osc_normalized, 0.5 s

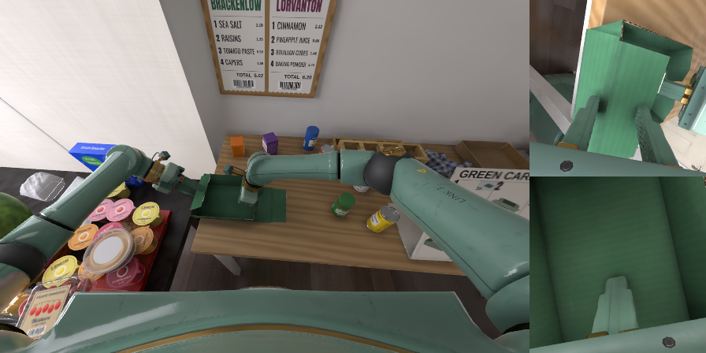R 430 85 16, 3 37 -93, 100 -6 0, 0. L 438 234 70, -4 -71 -71, -4 -71 71, 41. Base. Head 0 54. Camera 122 0 590, 58 0 -81, 0 -100 0

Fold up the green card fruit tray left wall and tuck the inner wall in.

[0.000, 0.000, 0.000, 0.000, 0.000, 0.000, 1.00, -0.009, -0.003, 0.001, 0.000, 0.000, 0.000, 0.26, 0.000, 0.000, 0.000, 0.000, 0.000]
